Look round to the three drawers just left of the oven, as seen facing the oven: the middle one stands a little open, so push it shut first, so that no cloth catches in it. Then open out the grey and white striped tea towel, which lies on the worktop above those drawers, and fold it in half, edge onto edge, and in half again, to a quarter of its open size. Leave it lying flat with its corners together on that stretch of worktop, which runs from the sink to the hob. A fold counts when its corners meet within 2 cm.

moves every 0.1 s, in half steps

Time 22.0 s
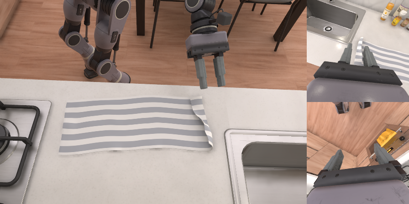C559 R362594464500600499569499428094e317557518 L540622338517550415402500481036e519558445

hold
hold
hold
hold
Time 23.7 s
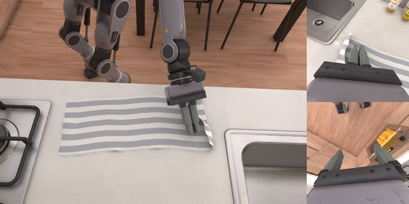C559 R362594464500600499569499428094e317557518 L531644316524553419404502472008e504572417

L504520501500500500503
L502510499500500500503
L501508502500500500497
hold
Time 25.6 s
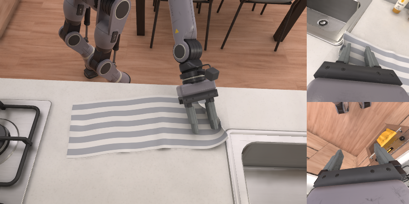C559 R362594464500600499569499428094e317557518 L539645318525552418404502472043e509577421

L512506505502502499540
L510506505503502501540
L508506504501500502528
L505506503
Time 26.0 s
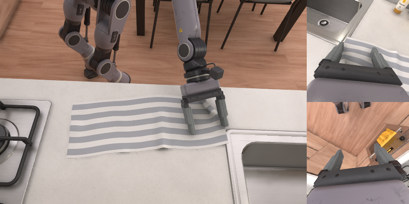C559 R362594464500600499569499428094e317557518 L541645319524552418404501473083e510578422

L505500503502500499500
L506480511
L505456522502502499490
L504434539498504501482
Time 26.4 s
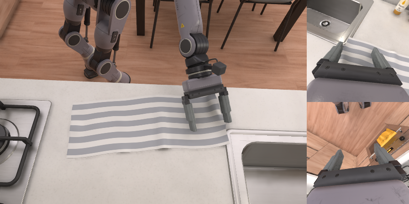C559 R362594464500600499569499428094e317557518 L542641321524553419404502473088e511573424

L505430553496506501460
L504432566496510499460
L504438570496514499487
L503460549496510501500
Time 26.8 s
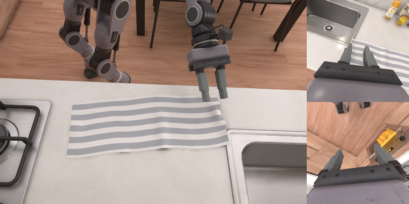C559 R362594464500600499569499428094e317557518 L543626334518550415402501479037e518562441

hold
L498502501
hold
hold
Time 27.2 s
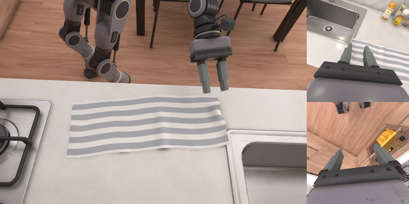C559 R362594464500600499569499428094e317557518 L543625336516550415402500481037e520561444

L502500499
hold
L504508494
L513520487503498501500
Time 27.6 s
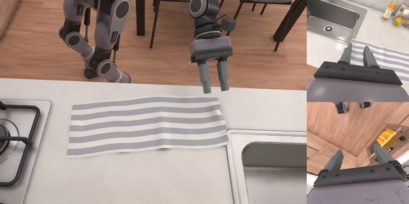C559 R362594464500600499569499428094e317557518 L543625336516550415402500481037e520562444

L524538476
L535554466504496501500
L535560466504496501500
L527556474503496501500
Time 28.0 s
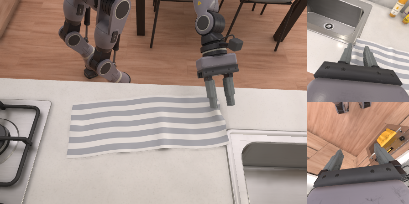C559 R362594464500600499569499428094e317557518 L550635330518553417402500479037e520574437

L516548484
L508538493
L501530497
L500522500501498497500
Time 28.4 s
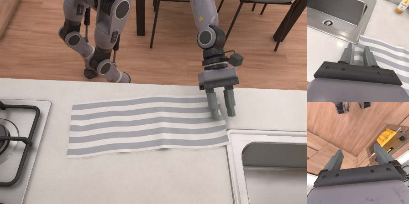C559 R362594464500600499569499428094e317557518 L552644327518553417402499478037e520583434

L500514500
hold
hold
L500506500
hold
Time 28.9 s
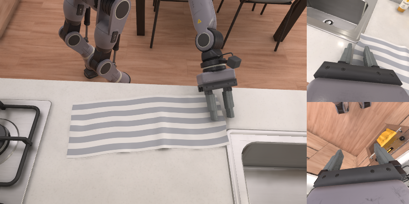C559 R362594464500600499569499428094e317557518 L552645327519552417403500477037e520584433

hold
L500506500503502501494
L498506501503500501488
L496506501502500499500
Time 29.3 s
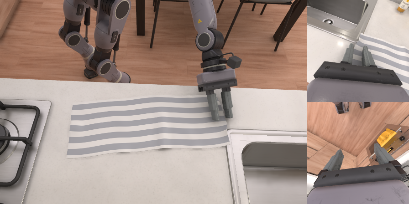C559 R362594464500600499569499428094e317557518 L551645327519553417403500477025e520584433

L496506499502500499490
L496506499
L496506499500500500491
L495506497500502500491
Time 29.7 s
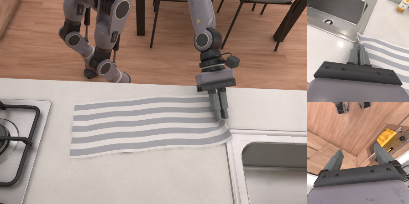C559 R362594464500600499569499428094e317557518 L551645327519552417403500477009e520583433

L495506497502502499495
L495506497503500501495
L496506499503500501500
L496506499
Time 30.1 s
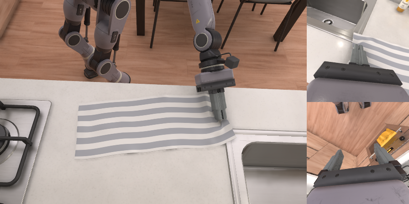C559 R362594464500600499569499428094e317557518 L550645327519552417403500477003e519583433

hold
hold
hold
L491494499
L484480497
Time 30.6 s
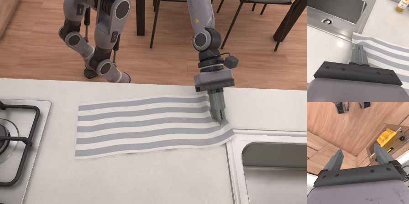C559 R362594464500600499569499428094e317557518 L549644327519553417403500478002e519582433

L478460497
L470448497
L458440495
L449438491500502500500
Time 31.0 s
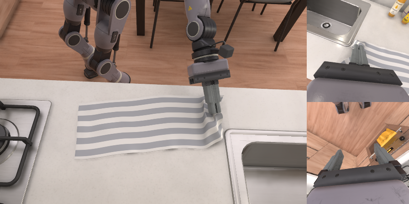C559 R362594464500600499569499428094e317557518 L542633326519553417403500477002e516569431

L441438492
L436440491
L427450490500502500500
L420468488
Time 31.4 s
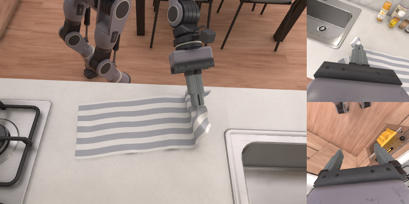C559 R362594464500600499569499428094e317557518 L528622324518553417402500478002e506554429

L416490487e455466479
L414510488500502500500e460482475
L417526489e461492471
L419536490e462502466
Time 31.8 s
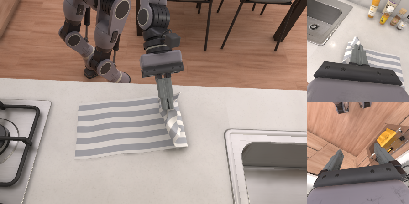C559 R362594464500600499569499428094e317557518 L510624322518553417402501479003e496549423

L424544491499502503500e468512466
L430552491e472522465
L432556491e476530464
L432554491500502500500
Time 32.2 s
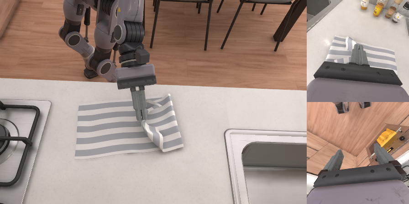C559 R362594464500600499569499428094e317557518 L495635320517553417402500480003e490552415

L434544492
L434532492
L436518491
L439508493
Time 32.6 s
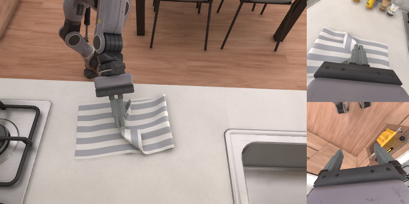C559 R362594464500600499569499428094e317557518 L481641318517553417402500480003e483557409

L441504494500502500500
L443504493
L454502494
L467502494
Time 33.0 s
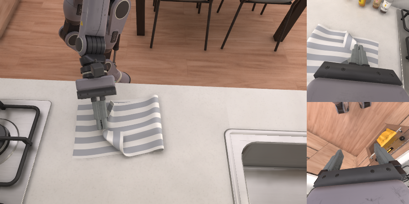C559 R362594464500600499569499428094e317557518 L471642317517553417402500481003e475557406

L482500497
hold
hold
hold
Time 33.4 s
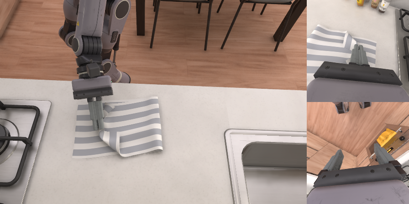C559 R362594464500600499569499428094e317557518 L469642316516553417402500481003e474557406

hold
hold
hold
hold
hold
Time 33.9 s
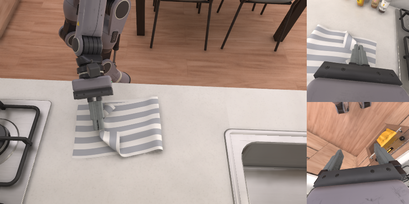C559 R362594464500600499569499428094e317557518 L469642316516553417402500481003e474557406

L498498501502502493500
L498494501505502484500
L496490499508502474500e448486496
L496486499509502468500e449488498
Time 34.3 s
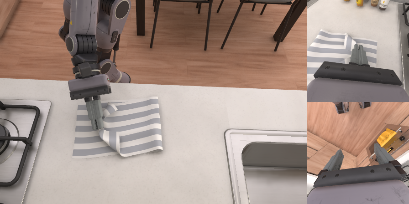C559 R362594464500600499569499428094e317557518 L469640316523554419403515483003e467555405

L494486500510502465500e456492500
L496488501511502463500e462496500
L496488501514504464500e472498498
L496490501514506464500e482500497
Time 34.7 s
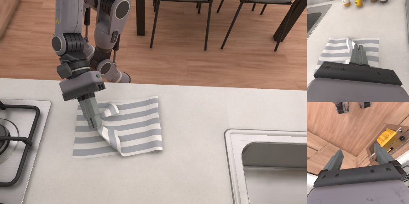C559 R362594464500600499569499428094e317557518 L468637317535553423410541487002e459554405

L496492501514506464500e491504497
L496494501514506464500e497508497
L496494499516508465500e503512495
L496494499517508467500e507512496
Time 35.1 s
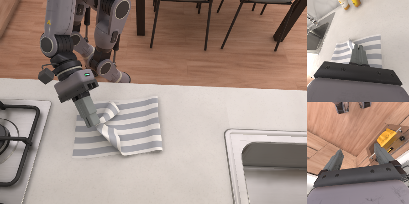C559 R362594464500600499569499428094e317557518 L467636317544551426423564498002e458556404

L496494501517508467500e508514493
L496496501516508465500e510516493
L496496501516510465500e510518493
L496498499517510467500e508520493
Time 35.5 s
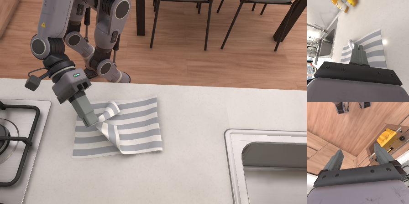C559 R362594464500600499569499428094e317557518 L466635317552548429441580511002e460559403

L496496499517508467500e508520493
L496496501517508467500e504520492
L496496501517508467500
L496496499517508467500
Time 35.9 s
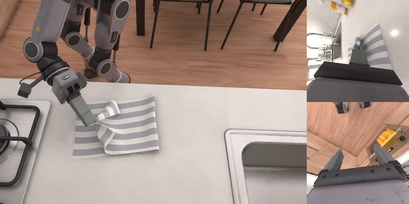C559 R362594464500600499569499428094e317557518 L465634317559544432463589525002e460563402

L494494500514508472500e488510495
L496496501508506480500e507512496
L500500500505502490500
hold
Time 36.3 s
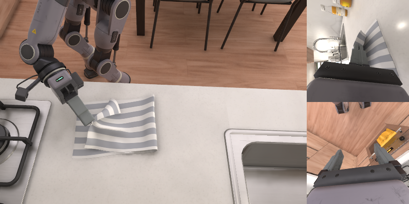C559 R362594464500600499569499428094e317557518 L465634317562541433475591532002e459565401

hold
hold
hold
hold
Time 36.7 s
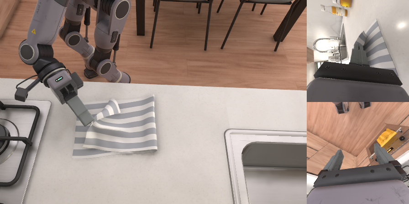C559 R362594464500600499569499428094e317557518 L464634317562541433475591532002e459565401

hold
hold
L498500501
L488510502500498500500
L478522503500494500500
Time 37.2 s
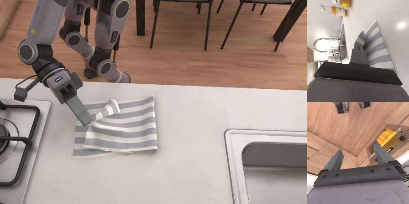C559 R362594464500600499569499428094e317557518 L463635317562541433474591532002e458565400

L472528503500492500500
L473524502500494500508
L484512501
L494500500500498500518
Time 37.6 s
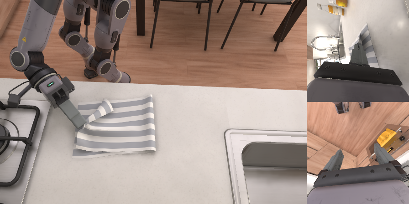C559 R362594464500600499569499428094e317557518 L458639318565540436473591531002e452570399

L498494501
L498494501500500500510
L500494500
L497494499
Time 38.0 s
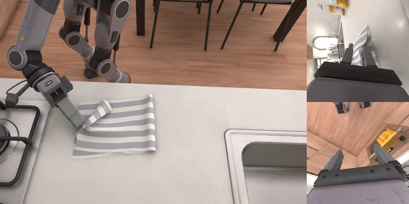C559 R362594464500600499569499428094e317557518 L458638318565541436473591530030e451569399

L492494501497498505500
L482490504494498508500
L473486509490496514500
L468480512485494519500e511488503
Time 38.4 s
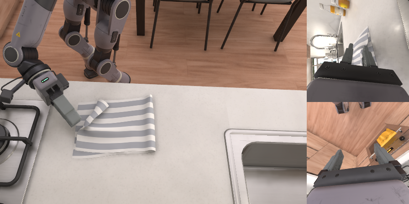C559 R362594464500600499569499428094e317557518 L455636318564542435467591526030e451568400

L473476519482494529500e539482504
L485470524479494538500
L497466528476496543500
L506466532474498544500
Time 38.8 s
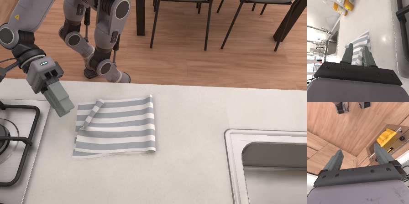C559 R362594464500600499569499428094e317557518 L451630323555547431444582511030e462562402

L510468532473500547500
L512470532473500547500
L518472530477498547500
L526478527479498547505
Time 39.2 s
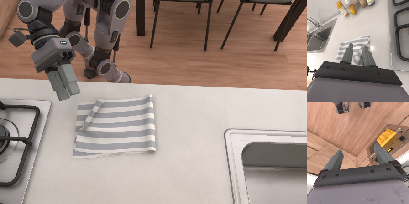C559 R362594464500600499569499428094e317557518 L453623330538549422419558497030e484560408

L529486524484500543500e600538541
L528494520489500537500e572514542
L529494518491500537508e546476544
L540494519489500544500e537450555
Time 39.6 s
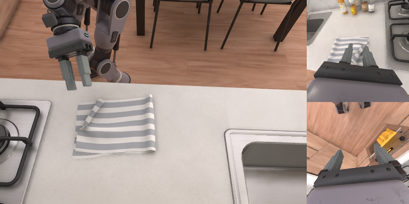C559 R362594464500600499569499428094e317557518 L459621335523551417405531493038e501563417

L549496522489500545500
L544500519492498540500
L532502515495498529500
L517502507498500513500
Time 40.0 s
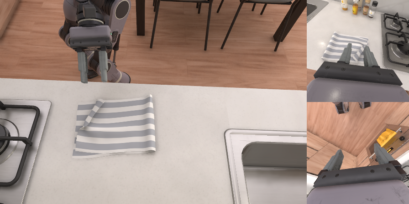C559 R362594464500600499569499428094e317557518 L467621339508550414400502492038e507556428

L507500502501500504503
hold
hold
hold
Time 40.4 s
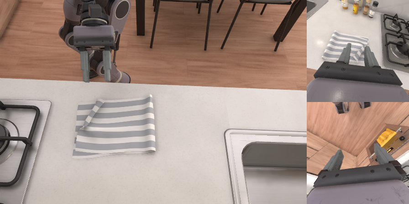C559 R362594464500600499569499428094e317557518 L468621339507550414400500492041e508555429

hold
L506512492500506500492
L512526484500514500478
L519542473503522501500
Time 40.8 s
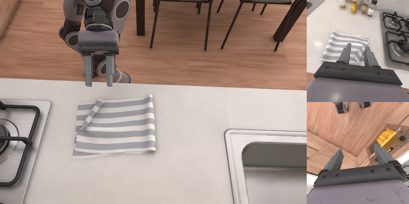C559 R362594464500600499569499428094e317557518 L470624337501550414400500498041e508556429

L525554467504528501467
L527560466504532501500
L524560469503530501500
L515554481503520501500
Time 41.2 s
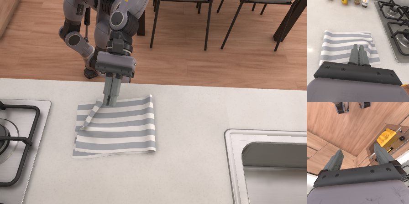C559 R362594464500600499569499428094e317557518 L475637330483552417402498519006e511565428

L505546490502510499500
L497538497500504500500
L494532500500502500503
L496524501500500500503
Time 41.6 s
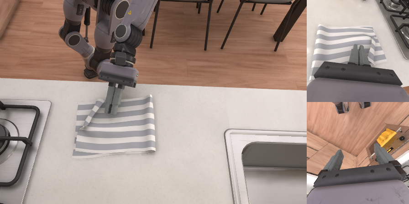C559 R362594464500600499569499428094e317557518 L474645329480553418403498523006e512572426

L496518501500500500503
L496510501500500500497
hold
hold
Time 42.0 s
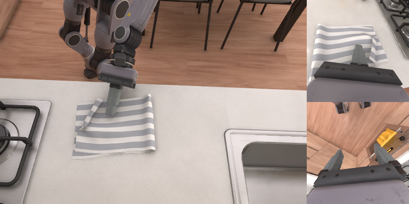C559 R362594464500600499569499428094e317557518 L474645329480552417403499523000e512573425

L499510503502500499507
hold
hold
hold
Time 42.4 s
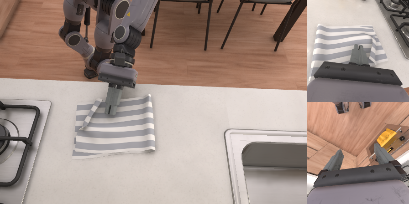C559 R362594464500600499569499428094e317557518 L474645329480552417403499523003e513573425

L496510501504500501509
L490510503504500501527
L487510504
L483510506502500499518
